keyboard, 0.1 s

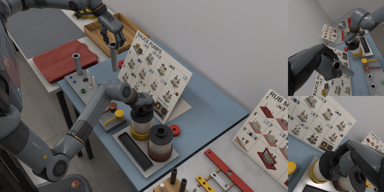R -9 940 777, 1 100 0, 87 -1 50, 38, tips 16 16 124, 26 71 125, 6 70 125, -14 42 56. L -137 736 983, 0 100 0, -88 0 47, 33, tips 17 -21 123, 26 -71 125, 6 -71 124, -14 -43 56. Base. Camera 1967, 0 74 68, 100 0 0

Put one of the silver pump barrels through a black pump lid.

R> z3 thumb 0 -1 0 index 0 1 0 middle 0 2 0 L> x15
